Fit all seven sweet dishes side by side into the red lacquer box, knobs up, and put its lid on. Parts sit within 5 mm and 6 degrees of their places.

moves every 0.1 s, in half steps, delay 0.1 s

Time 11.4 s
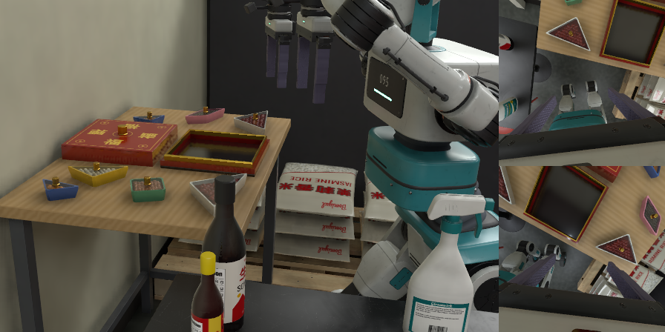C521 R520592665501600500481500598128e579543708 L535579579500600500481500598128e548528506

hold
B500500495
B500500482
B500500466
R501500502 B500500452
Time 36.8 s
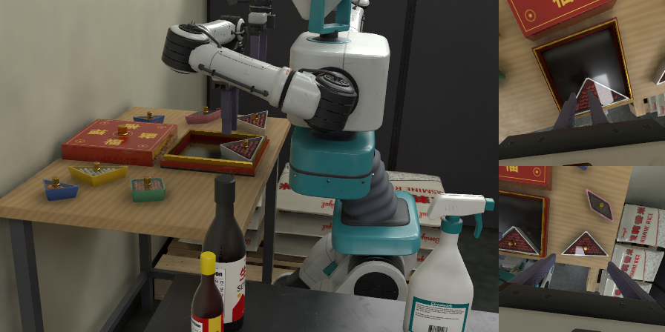C521 R507592701501600500518500598128e578543720 L487617625500600500533499594028e468551554

L429498461498484501500
L431498463498482501500
L431498467500480500500
L431500467500480500500
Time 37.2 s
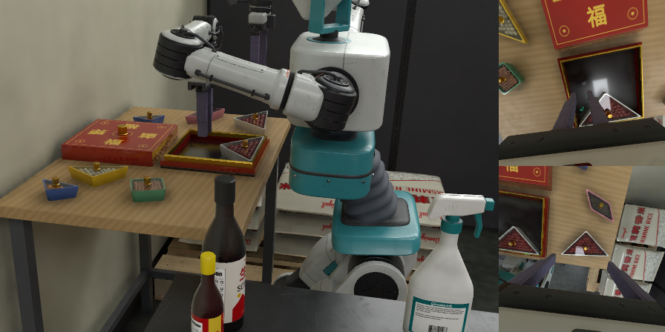C521 R507592701500600500518500598128e578543720 L471616617500600500520500598028e465552543

L430502466498480501503
L430500466498480501500
L431496467500478500500
L430496466500478500500
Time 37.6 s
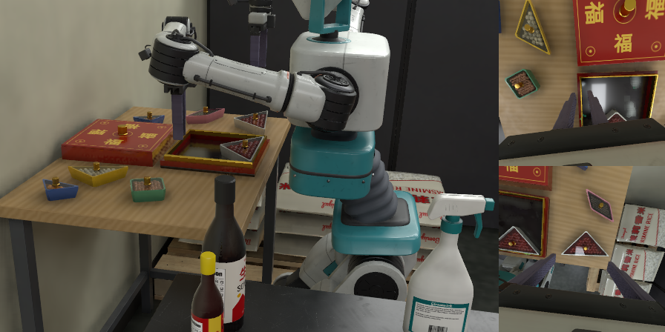C521 R507592701500600500518500598128e578543720 L456616610501600500504500600028e464554536

L432500464500480503500
L432502464500480503500
L431502463500480500500e501498484
L431504463500480500500
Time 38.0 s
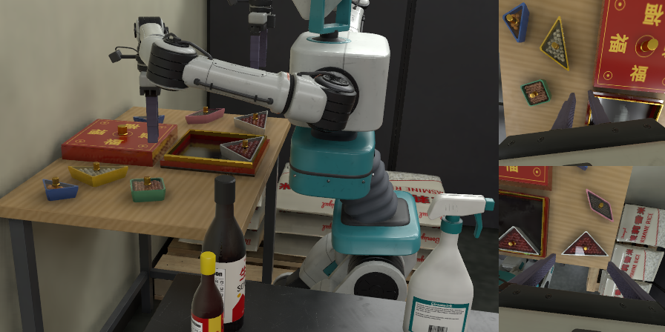C521 R508592701500600500518500598128e578543720 L440616602500600500488500599031e464555531

L430504466500482503500
L430504466498484501500
L429504467500484500500
L430508468500486503500
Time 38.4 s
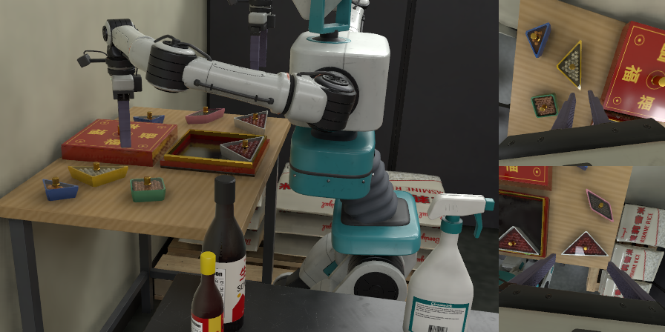C521 R507592701501600500518500598128e578543720 L425617594501600500474500597031e464555529

L433512469500488503500
L446522476498492501500
L462534481498494501500
L483536491
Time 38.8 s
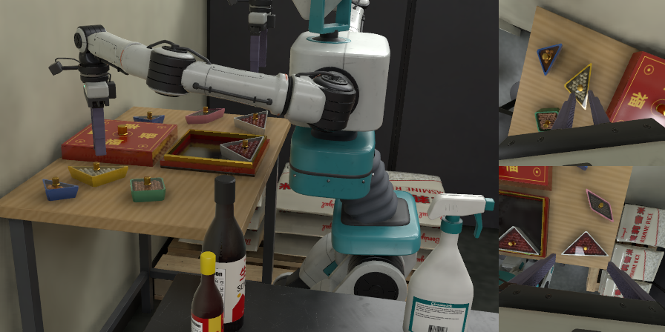C521 R507592701500600500518500598128e578543720 L411621588501600500467501594031e463558533

L495534496501500502500
L500528500
L500518500
L500508500
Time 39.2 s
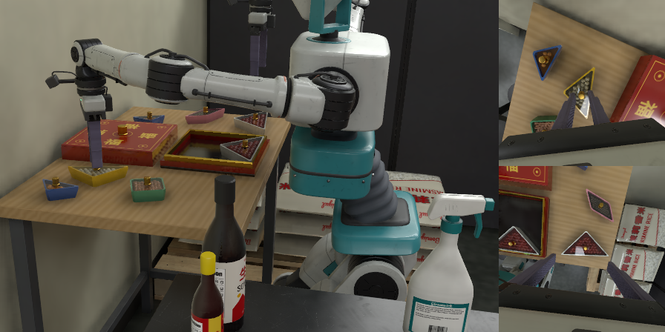C521 R507592701501600500518500598128e578543720 L410628586500600500466500594031e462562533

hold
hold
hold
L500504500
L500508500
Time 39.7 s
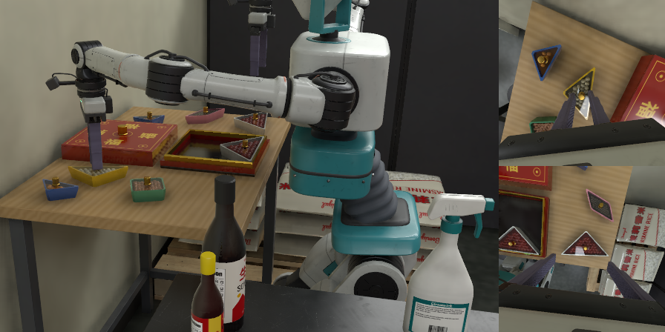C521 R507592701501600500518500598128e578543720 L410628586500600500466500594031e462563532

L502510499
L502508499
L500508500
L500506500
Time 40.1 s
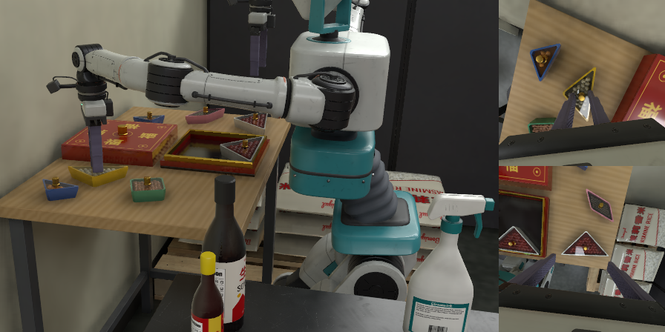C521 R507592701501600500518500598128e578543720 L410630586500600500466500594031e462564532

L500500500
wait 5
L500500500500500500469
hold
hold
hold
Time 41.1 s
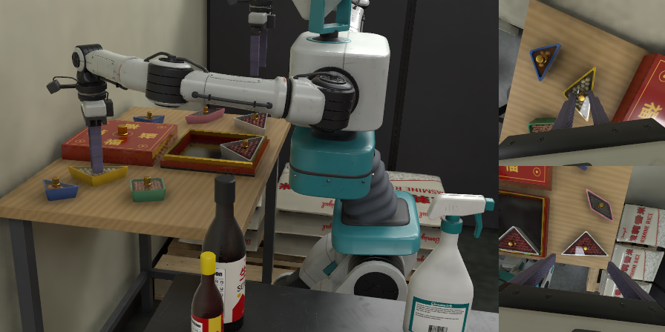C521 R507592701501600500518500598128e578543720 L410630586500600500466500594031e462564532

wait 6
L500498500
L500496500
L500492500
L498486501
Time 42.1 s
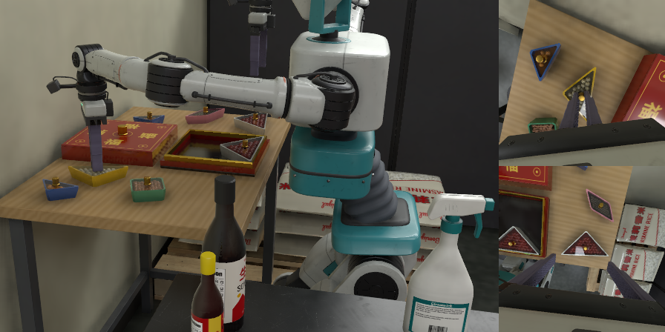C521 R507592701501600500518500598128e578543720 L410630586500600500466500594014e462564532

L497482500
L500476500
L500470500
L502468499
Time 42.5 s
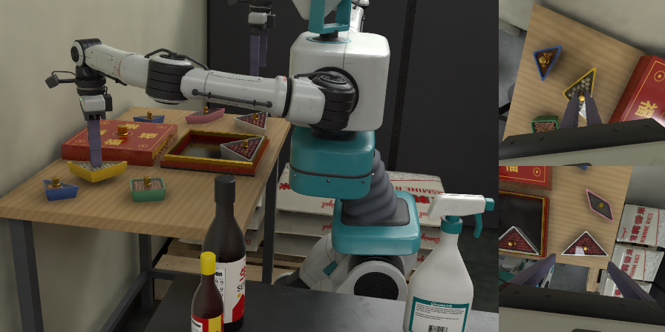C521 R507592701501600500518500598128e578543720 L410626586500600500466500594014e462562532

L503462500500504500500
L505458504500510500500
L516464511500514500500
L526472518500514500500
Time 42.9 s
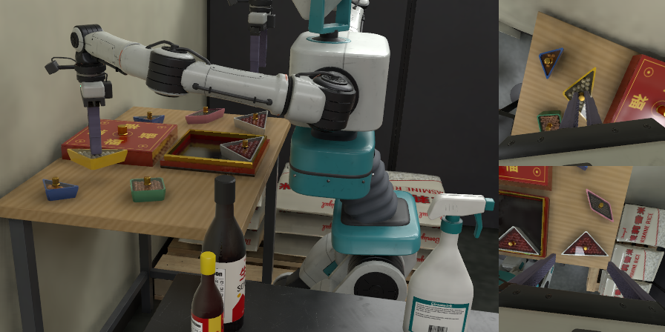C521 R507592701501600500518500598128e578543720 L411618587500600500469500595014e463558533

L533480520500516500500
L536486523500520500500
L536490523500520500500
L536494520500520500500
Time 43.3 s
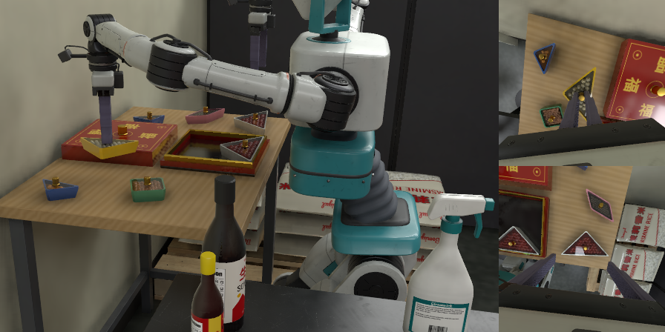C521 R507592701501600500518500598128e578543720 L417614591499600500482500598014e464555532

L536494520500522500500
L534494521499522498500
L534496524499522498500
L534498524502524499500
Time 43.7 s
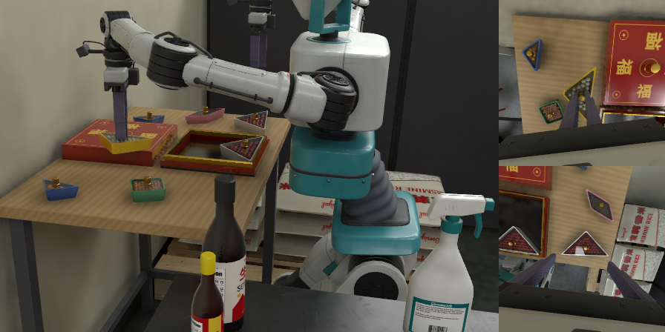C521 R507592701501600500518500598128e578543720 L425612596499600500499500600014e464554532

L534498524502524499500
L533500523500524500500
L533500523500524500500
L533498523500524500500
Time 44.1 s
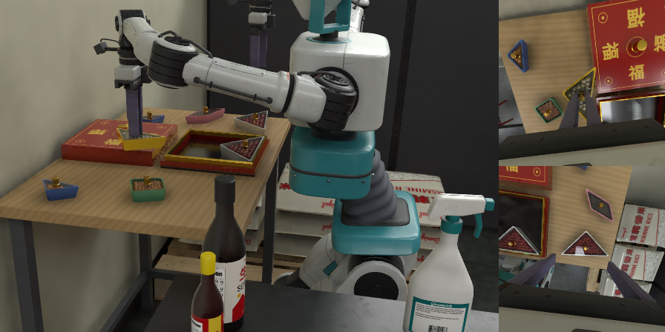C521 R507592701501600500518500598128e578543720 L433612601499600500517500598014e464554533

L533498523500522500500
L533498523500522500500
L533500523500522500500
L533502523500522500500
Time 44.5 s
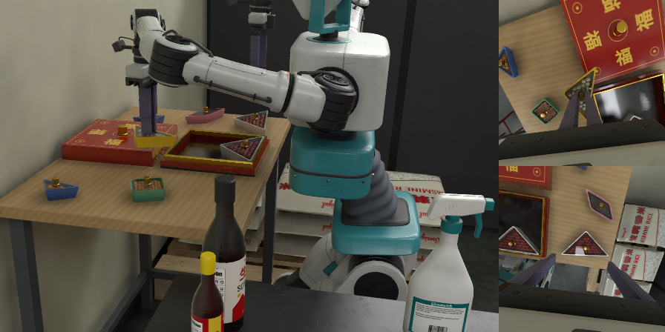C521 R507592701501600500518500598128e578543720 L440612606499600500535500594014e464554535

L533502523500522500500
L533502523500522500500
L534504521500520497500
L534506521500518497500
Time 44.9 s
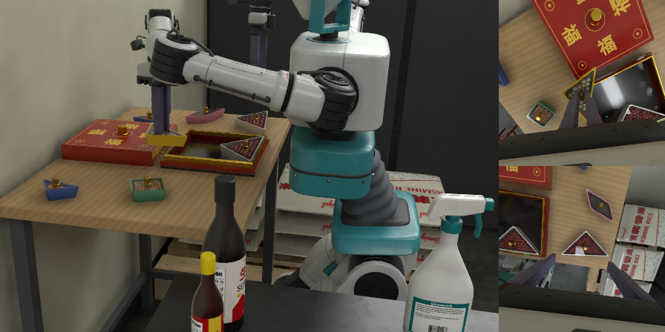C521 R507592701501600500518500598128e578543720 L447612610499600500548500587014e464554538

L534508521500516500500
L534512521500516500500
L530516519500512500500
L525518516500508500500
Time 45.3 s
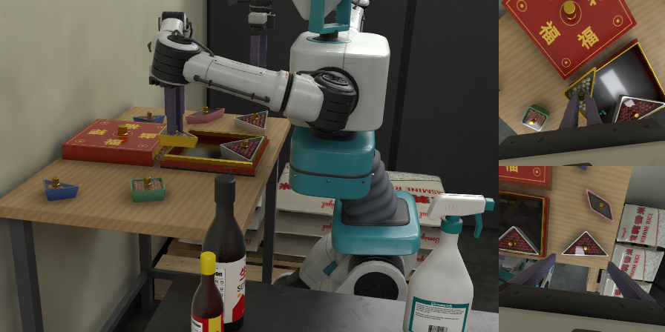C521 R507592701501600500518500598128e578543720 L455615616500600500562500579014e464555541

L519518511
L513516507
L506512505
L501508502
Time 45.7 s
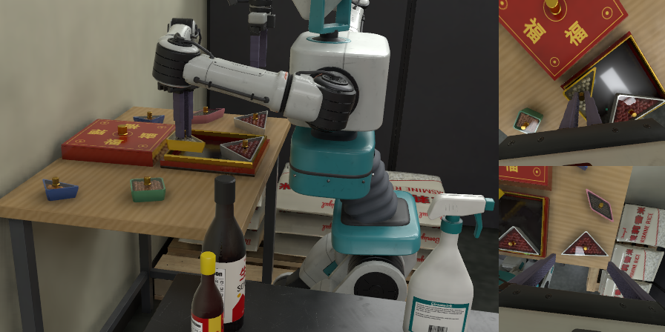C521 R507592701501600500518500598128e578543720 L460618618500600500564500577014e464557544

L500504500
hold
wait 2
L500502500
L501504502
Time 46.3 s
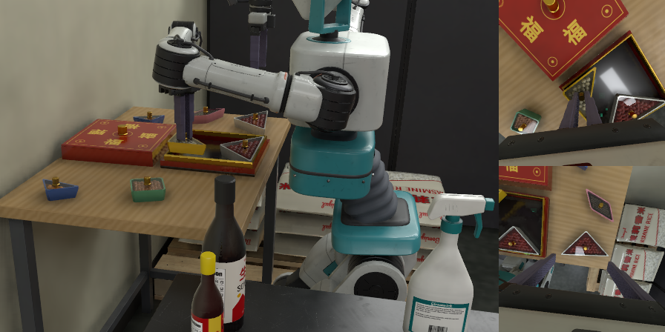C521 R507592701501600500518500598128e578543720 L460620619500600500564500577014e464557544

L501506502501500502500
L501510502
L498510501e500500500
L498508501e501496504
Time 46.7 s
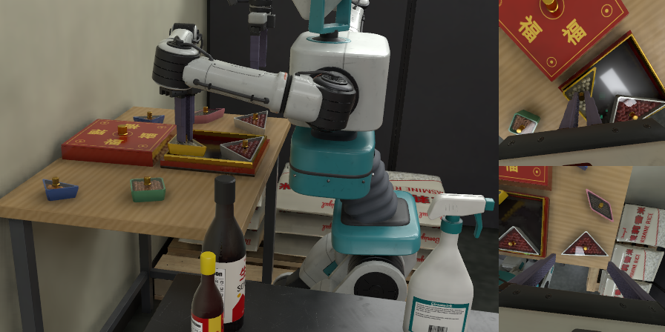C521 R507592701501600500518500598128e578543720 L460622619499600501564500577014e464558544

L498508501
L500508500
L500508500
L501508502
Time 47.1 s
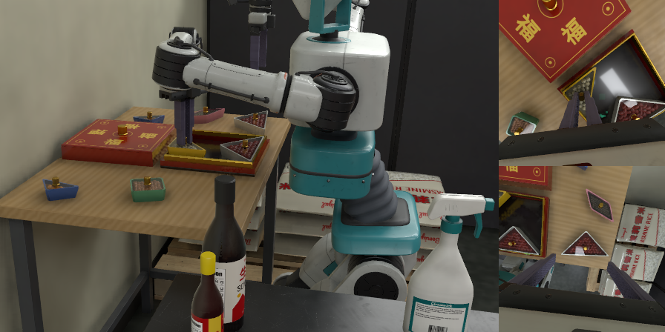C521 R507592701501600500518500598128e578543720 L460624619499600501564500577014e464558544

L501510502
L502510499
L502510499
L501508502
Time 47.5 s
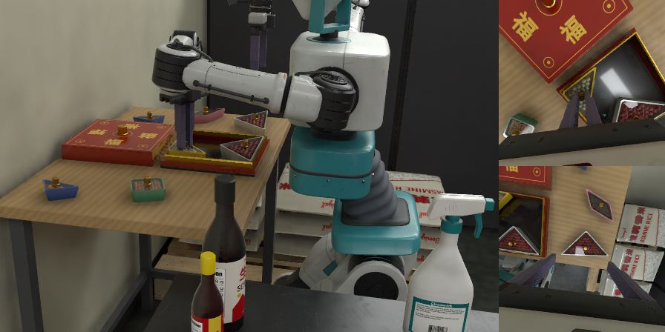C521 R507592701501600500518500598128e578543720 L460626619499600501564500577014e464559544

L501508502
L500508500
L500506500
L500504500
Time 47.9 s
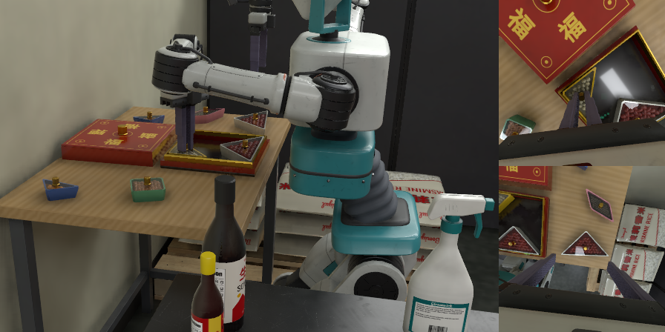C521 R507592701501600500518500598128e578543720 L460628620499600501564500577014e464560544

L500504500
hold
L500504500
hold
L500500500500500500500
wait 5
L499500498
L498500497
hold
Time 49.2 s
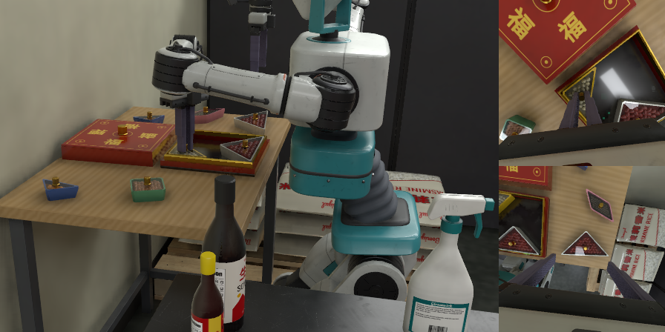C521 R507592701501600500518500598128e578543720 L460628620499600500564500577014e464561544

L500500497
hold
hold
hold
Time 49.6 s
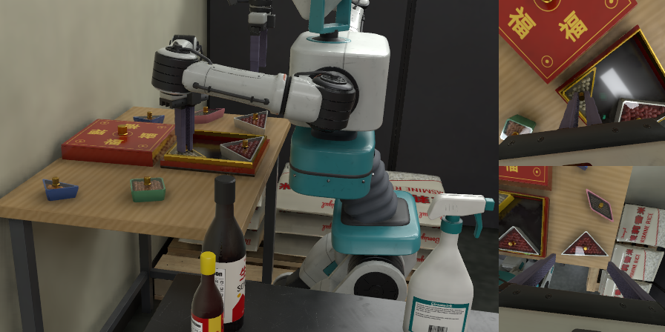C521 R507592701501600500518500598128e578543720 L460628619499600500564500577014e464561544

hold
hold
L500500500500500500514
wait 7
L500490500
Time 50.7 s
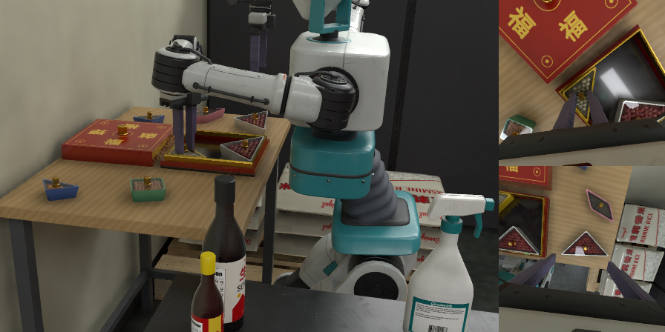C521 R507592701501600500518500598128e578543720 L460628619499600500564500577028e464561544

L500478500
L500464500500498500500
L499454496
L493456475500494500500
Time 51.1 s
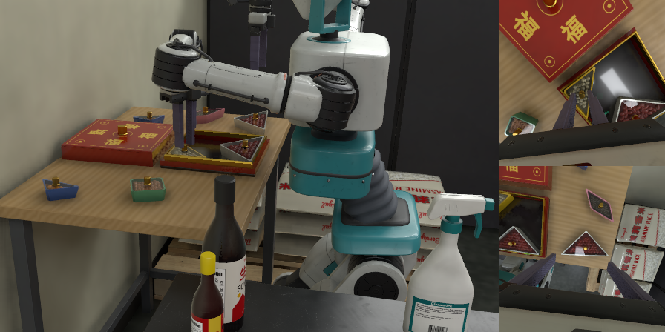C521 R507592701501600500518500598128e578543720 L460625619499600500564500577028e464558544

L485466451500490500503
L482480435499488498500
L483490429499488498500
L479496428500486500500
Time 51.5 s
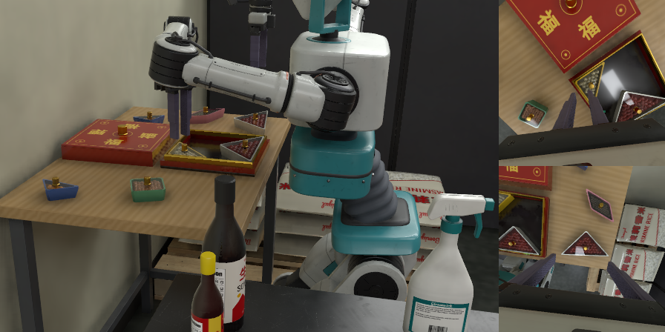C521 R507592701501600500518500598128e578543720 L457616610499600500558500581031e464555535

L476498427500484500500
L479502428499484498500
L483504429499486498500
L482502431497486500500e513498442
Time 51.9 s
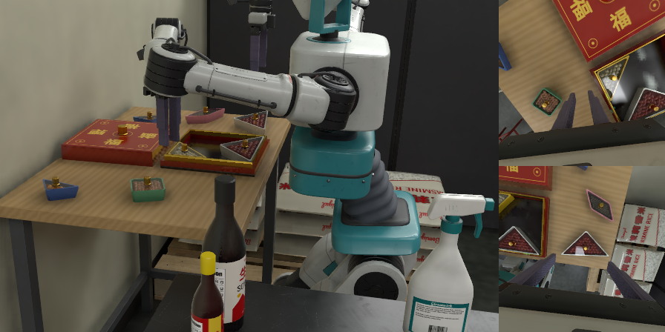C521 R507592701501600500518500598128e578543720 L453616593499600501549500587031e465556519

L477500432497486500500
L477500432499486498500
L480502432500488500500
L481504436500490500500
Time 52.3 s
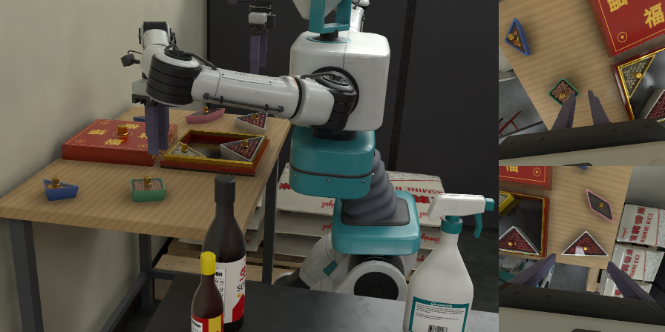C521 R507592701501600500518500598128e578543720 L448616578500600500539500592031e468556506

L484506447497494500500
L489512466
L495518484500498500500
L499520493
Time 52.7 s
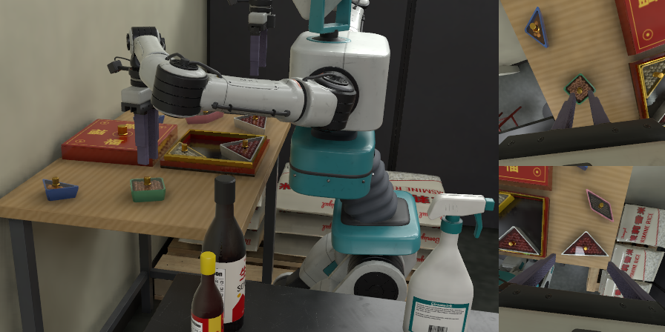C521 R507592701500600500518500598128e578543720 L445617566500600500534500594031e471558497

L500516497
L500510500
hold
hold
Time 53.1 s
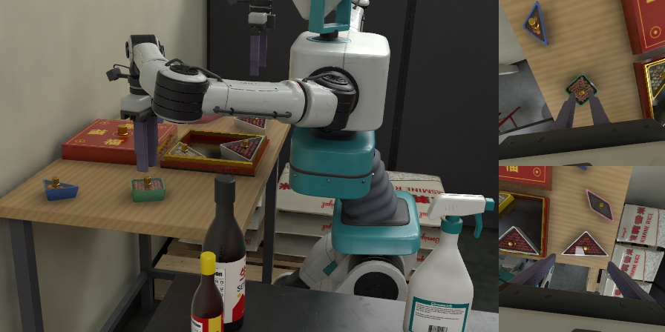C521 R507592701501600500518500598128e578543720 L445621566500600500534500594031e472560496

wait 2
R501502502
R504504505500502500500
R506506508498506501500
R506506511498506501500e513510500
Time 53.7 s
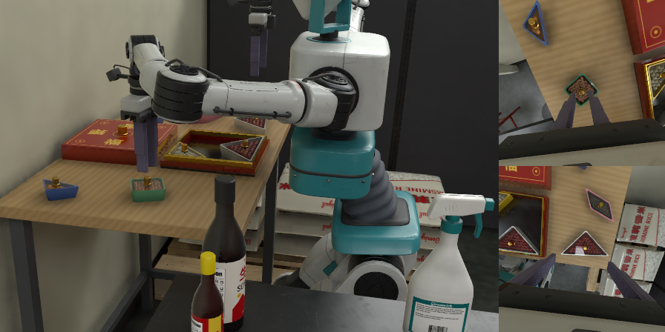C521 R508592702501600500518500598128e578544720 L445621565500600500534500594031e472560495

R509510511500506500500e514506499
R510512513500508500500e514514502
R511516514498510501500
R511518514496510501500e514528505
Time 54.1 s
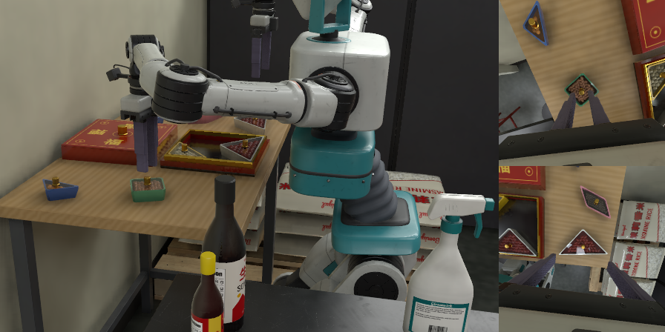C521 R509594704500600499523501597128e581547721 L445621565500600500534500594031e472560496

R510520513497510500500e512530506
R507524509497508500500e509530505
R508526507497508500500e508534507
R506526505497508500500e503536508
